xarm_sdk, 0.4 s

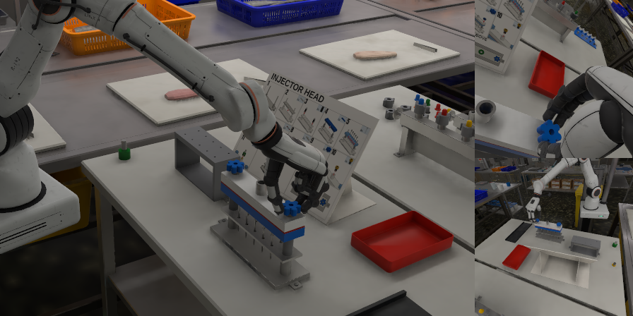R 462 -516 1045, 1 1 -100, 93 -38 1, 32, tips 21 37 176, 34 90 178, 9 91 178, -14 61 79, -31 60 72. Base. Camera -519 -1332 1811, 62 63 -46, 72 -69 4
arm.set_servo_cartesian([462.1, -515.9, 1044.9, 179.6, -0.5, 67.7])
arm.set_gripper_position(200)
arm.move_thumb(20.8, 37.2, 176.3)
arm.move_index(34.1, 90.1, 178.3)
arm.move_middle(9.1, 91.2, 178.2)
arm.move_ring(-14.1, 61.1, 79.4)
arm.move_little(-31.0, 59.6, 71.8)
base.move(0.0, 0.0, 0.0)

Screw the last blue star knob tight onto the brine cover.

arm.set_servo_cartesian([460.2, -515.8, 1044.4, 179.7, 0.0, 50.2])
arm.set_gripper_position(107)
arm.move_thumb(24.7, 52.1, 173.3)
arm.move_index(32.1, 81.0, 175.2)
arm.move_middle(8.6, 83.8, 175.0)
arm.move_ring(-14.3, 61.5, 79.1)
arm.move_little(-30.4, 59.5, 71.8)
base.move(0.1, 0.0, 0.0)
